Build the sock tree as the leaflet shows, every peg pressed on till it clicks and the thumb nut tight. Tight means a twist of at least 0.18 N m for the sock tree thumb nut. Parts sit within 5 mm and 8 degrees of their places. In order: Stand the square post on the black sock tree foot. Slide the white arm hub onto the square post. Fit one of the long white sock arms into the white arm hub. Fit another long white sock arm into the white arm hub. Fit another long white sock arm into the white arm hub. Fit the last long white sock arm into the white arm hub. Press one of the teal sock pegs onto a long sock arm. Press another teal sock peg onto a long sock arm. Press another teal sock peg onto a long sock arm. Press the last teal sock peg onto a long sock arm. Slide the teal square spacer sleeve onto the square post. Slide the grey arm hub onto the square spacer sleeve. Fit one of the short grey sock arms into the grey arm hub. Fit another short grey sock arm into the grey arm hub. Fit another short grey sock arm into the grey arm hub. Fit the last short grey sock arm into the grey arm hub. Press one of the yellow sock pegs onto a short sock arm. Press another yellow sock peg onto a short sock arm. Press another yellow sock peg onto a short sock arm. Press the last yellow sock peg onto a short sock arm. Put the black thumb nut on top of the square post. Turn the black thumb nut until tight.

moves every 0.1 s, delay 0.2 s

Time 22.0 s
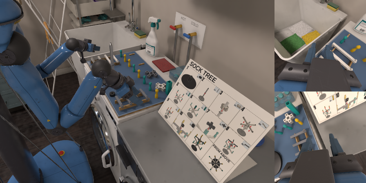C538 R501652435561577519519509402054e413666407 L430658570538547579590500457028e342667496

R526514550503519509500
R526511550501518511500
R524507550499518512500
R523504550498518511500
R521504547497518510500
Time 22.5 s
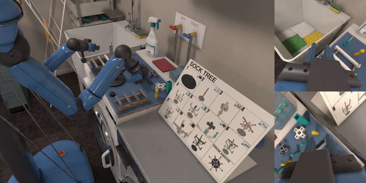C538 R516658462553585503483514403036e430659423 L429658572536547581591499459028e343667496

R518505544496518509500
R514507538495519507500
R510508531495519506500
R507510525495520504500
R503514517495522500500
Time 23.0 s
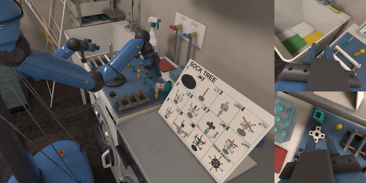C538 R526661486535592480448501415036e448638446 L429658572536547581591500460028e343667496

R499517510495522497500
R497514503498517495500
R497508500500511494500
R498504498
R500501499500501499500
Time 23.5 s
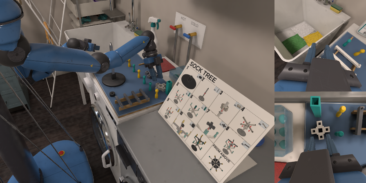C538 R526669493527589463421498439036e454622458 L429658572536547581591499459028e343667496

R500500499
hold
hold
R500509501
R499518501
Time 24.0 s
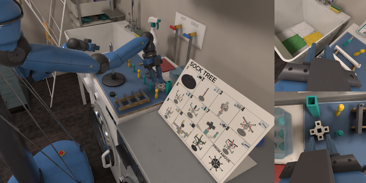C538 R526669492528588462419500441036e453623458 L429658572536547581591499459028e343667496

R499517501
R499513500500500500464
hold
R500502500
hold
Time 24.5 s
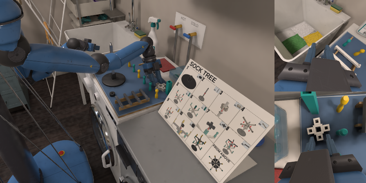C538 R526677493527588462419500442036e453623458 L429658572536547581591499459028e343667496

hold
hold
hold
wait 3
R499498500 L500498500
R499495500e500496499 L500495500e500495500
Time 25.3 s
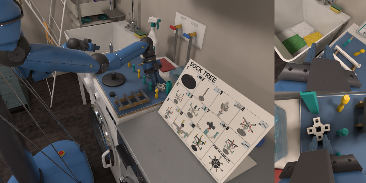C538 R526677493527588462419500441019e453622458 L429658572536547581591499459028e343667496

R500490500e500490500 L500490500e499489500
R500485500e500484500 L499485500e499484500
R500480499e500482500 L499481500e500481500
R500476499e500480500 L500477500e501480501
R500474500e500480500 L500475499e502480501
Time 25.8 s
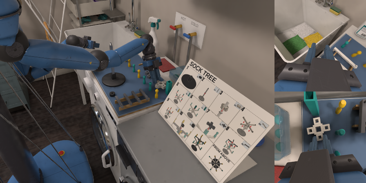C538 R526671493527588462419500441019e453619458 L429653572536547581591500459028e343663496

R500477500e500480500 L500477499e501480501
R500479500e500480500 L500478500e501480500
R499481500e500480500 L500480500e500480500
R499480500e500480500 L499480500e500480500
R500479500e500481500 L499479500e500480500
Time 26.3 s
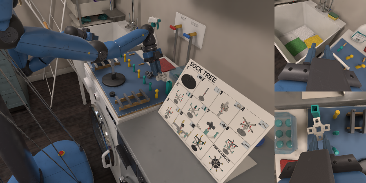C538 R526659493528588462419500441019e453607458 L429640572536547581591499459028e344652496

R500480500e500481500 L500480500e500480500
R500480499e500480500 L500480500e500480500
R500480499e500480500 L500481500e499480500
R500479500e500480500 L500480500e500480500
R500480500e500480500 L500480500e500480500
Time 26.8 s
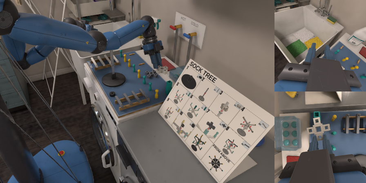C538 R526647493527588462419500441019e453596458 L429629572536547581591499459028e344641496

R500480500e500480500 L500480500e500480500
R499480500e500481500 L500480500e500480500
R499480500e500480500 L499480500e499480500
R500480500e500480500 L499479499e499480500
R500481500e500480500 L500481499e499480500
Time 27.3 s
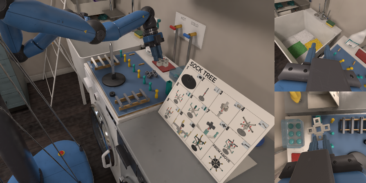C538 R526636493527588462419500441019e453585458 L430618572536547581591499459028e344629496

R500480500e500480500 L500481500e500480500
R500479500e500481500 L500480500e500480500
R500480500e500481500 L500480500e500480500
R500483499e500481500 L500483500e498480499
R500488499e500481500 L500488500e497481499
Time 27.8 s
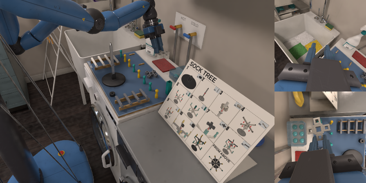C538 R526625493528588462419500441019e453574458 L429607572536547581591500459028e344618496

R500493500e500489500 L499493500e497488499
hold
L500499500
R500499500
hold
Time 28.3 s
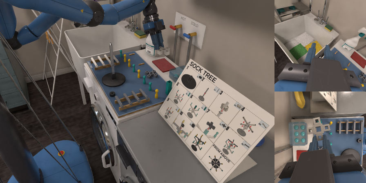C538 R526621493527588462419500441019e453567458 L429603572536547581591499460028e343611496

hold
R488498503500493501500
R476496506501486501500
R464496506500480502500
R457494505500476502500
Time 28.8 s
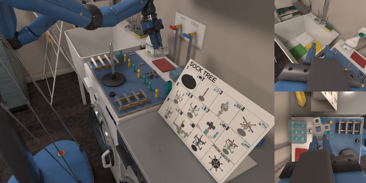C538 R522621494529589464424499436019e451570458 L430602572536547581591500459028e343611496

R452493505500472502500
R449493506500470502500
R447493506500469502500
R446492506500468501500
R445491506500468500500
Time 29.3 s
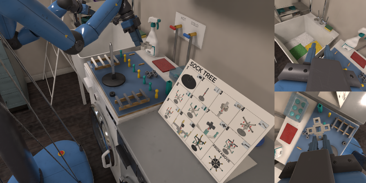C538 R498617497540590484464499407019e432592448 L429602572536547581591499459028e343611496

R445489507500469500500
R446489508500470499500
R449491508501471498500
R457495506501476498500
R467500504501481498500
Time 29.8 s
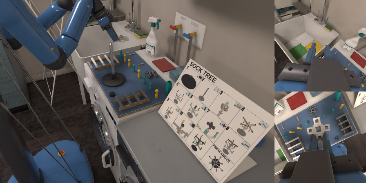C538 R468611501544589510523499403019e415603437 L429602572536547581591499459028e343611496

R481505503501489499500
R494509501
R499509501
R500506500
R500503500500499500500
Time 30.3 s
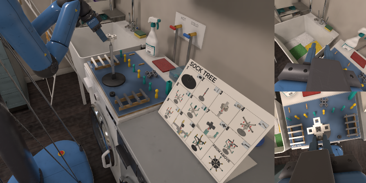C538 R456613502542588521544500410019e408607429 L429602572536547581591499459028e343611496

hold
hold
hold
R500499500
hold
R500499500
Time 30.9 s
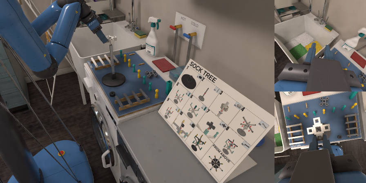C538 R456615502542588521545500411019e408607428 L429602572536547581591499459028e343611496

hold
R500499500
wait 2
R500506500
R500512501
R500512500
R500510500
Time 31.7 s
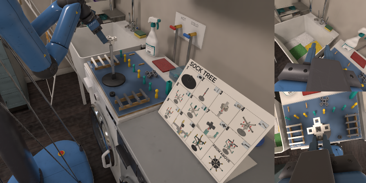C538 R456616502542588521545500411019e408607427 L429602572536547581591499459028e343611496

R500508499
R500505499
R500504499
R500503499
hold
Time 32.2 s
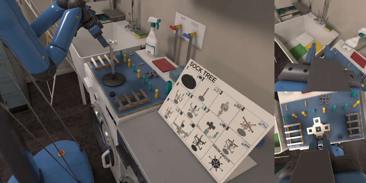C538 R456621502542588521545500411019e407608425 L429602572536547581591499459028e343611496

R500501500
hold
hold
R500514499
R500530499
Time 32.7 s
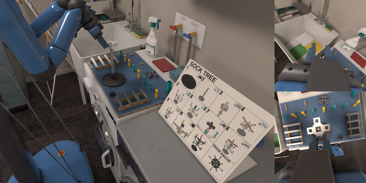C538 R456622502542588521545500411019e407608424 L429602572536547581591499459028e343611496

R500537500
R500538500
R500536500
R500532500
R499524500
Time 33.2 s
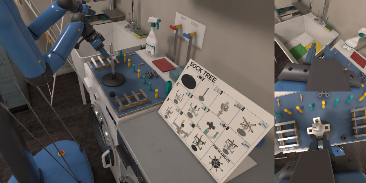C538 R457639502542588521545500411019e404610419 L429602572536547581591499459028e343611496

R499516500
R499508500
hold
hold
R500500500500500500515
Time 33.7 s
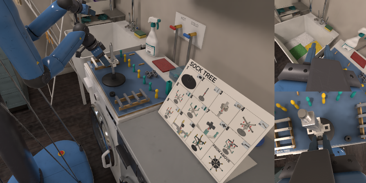C538 R456649502542588521545500411019e403610416 L429602572536547581591499459028e343611496

hold
hold
hold
hold
hold
R500483497501502500500 L500506496499505508500
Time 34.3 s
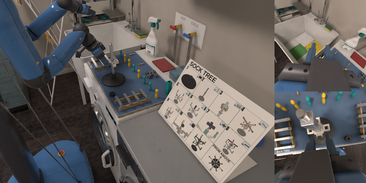C538 R456649502542588521545500411034e403610416 L429602572536547581591499459028e343611496

R500467491502505499500 L501514492498510517500
R507468475504510498500 L501521490497514523500
R515475458505515497500 L502526489496518525505
R523478450505518497500 L502528489496520525500
R528481449505519497500 L502529490496521525500
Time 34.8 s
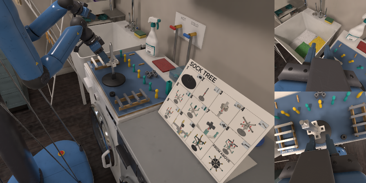C538 R457639497545587521538503407034e403611414 L430608569535557574583518447028e344611497

R533487452504517497500 L502530490496523524497
R536492455503514497500 L502531491497524523500
R533495459501509498500 L502531492497524522500
R528497464500506499500 L502530492497525522507
R522499473 L500529491498525521500
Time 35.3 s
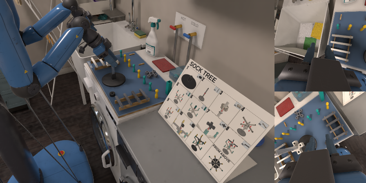C538 R473630471555583513508510401034e398611403 L431625563531577556539543419033e347611498

R516500482 L498529490498525520500
R508499491499501499500 L497528490498526520500
L496527491498526520500
R500500500 L495527491497526520500
R500500500500500500500 L495527491497526520500
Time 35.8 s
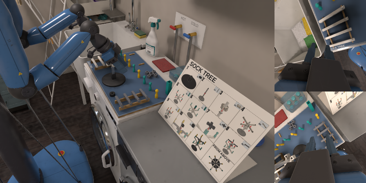C538 R484629458556582510502510401034e397611402 L431641558520590539478543412030e351611500

L494527490496526520500
L493526489495526519500
L494524491495523517500
L495522493496520515500
L497516495496516511500
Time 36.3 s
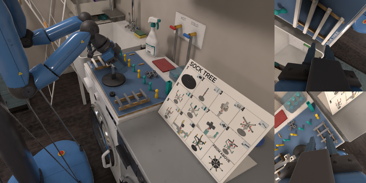C538 R484629458556582510502510401034e397611402 L428657553501596527426519435030e356611502

L499510497497511507500
L499504498498505504500
hold
L500499500
hold
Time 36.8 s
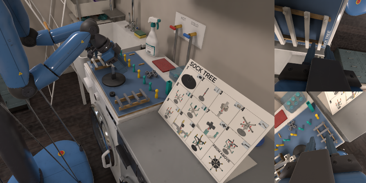C538 R484629458556582510502510401034e397611402 L426665550489597523410500456030e360611504

L500502501
L500511500
L499520500
L499521500
L499516500501500499470
L500508500
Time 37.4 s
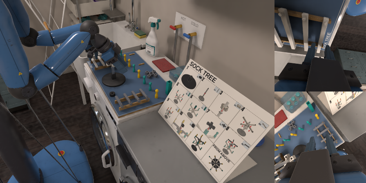C538 R484629458556582510502510401034e397611402 L426669551488597522410499456030e360611504

L500502499500500500500
hold
hold
hold
hold
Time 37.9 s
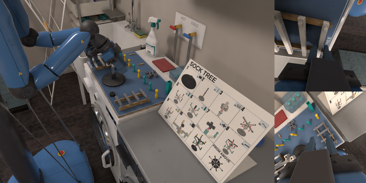C538 R484629458556582510502510401034e397611402 L426674550489597523410500456014e360611504

hold
L502483497499504500500
L505466492499510500500
L511459479498520501500
L516458464497530501500
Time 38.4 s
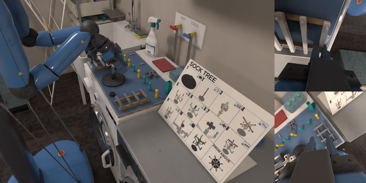C538 R484629458556582510502510401034e397611402 L427668550490597523408500460011e360611503

L519460456496534500500
L519465453497535500500
L520471452498535500500
L520476452498535500500
L521479451499536499500
